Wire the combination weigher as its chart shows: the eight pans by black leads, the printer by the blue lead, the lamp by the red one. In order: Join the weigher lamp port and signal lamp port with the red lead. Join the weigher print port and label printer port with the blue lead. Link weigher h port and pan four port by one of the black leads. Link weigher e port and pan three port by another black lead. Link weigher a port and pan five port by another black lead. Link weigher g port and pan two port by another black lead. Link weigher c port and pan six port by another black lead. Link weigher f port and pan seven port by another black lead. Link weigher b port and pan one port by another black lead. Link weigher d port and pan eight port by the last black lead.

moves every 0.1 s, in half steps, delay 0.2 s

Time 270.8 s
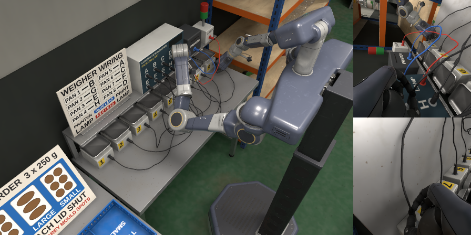C547 R561803636464568563448542425003t518534606i518558608m507545563r490543556l478542551e636710581 L497737566452577542434500425003t518466606i518441607m507455562r490457555l478458551e503733459

hold
hold
Rt499506497
R498496499 L498498499
R494496501 L496500500
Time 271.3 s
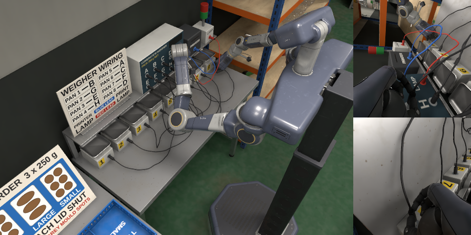C547 R561803637464568563448542425003t518534606i518558608m507545563r490543556l478542551e636710581 L497737566452577542434500425003t518466606i518441607m507455562r490457555l478458551e503733460

R491496504 L493498503
R491498504t500507497i502492496 L491498504t500492496
R491498504t500509496i502491495 L491498504t500490495i502508496
Rt500510495i502489494 Lt500489494i502510495
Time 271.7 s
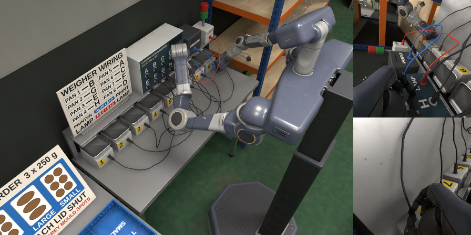C547 R560802637464568563448542425003t517534606i518558607m507545563r490543556l478542551e635711581 L496737567452577542434500425003t519466606i518441607m507455562r490457555l478458551e503733460

Rt500505497i501495497 Lt500494498i501505498
Rt501500500i499500500 Lt500501500i499500500
Rt500498500i500502500 L498498499t500502500i499498500
Rt500497500i500503500 Lt500503500i499497500
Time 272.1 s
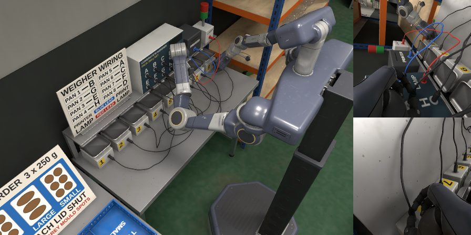C547 R559803638464568563448542425003t517534606i518558607m507545563r490543556l478542551e634711581 L495737568452577542434500425003t519466606i519441607m507455562r490457555l478458551e503732460

Rt500495502i500504500 Lt500504501i500497500
Rt500497500m500500501 Lt500502500m500501502r500501501l500501501
Rt499499500i499503500m500499505r500499502l500499501 Lt499501500i500498500m500501506r500501502
Rm500499506r500498506l501498505 Lr500501505l500501504
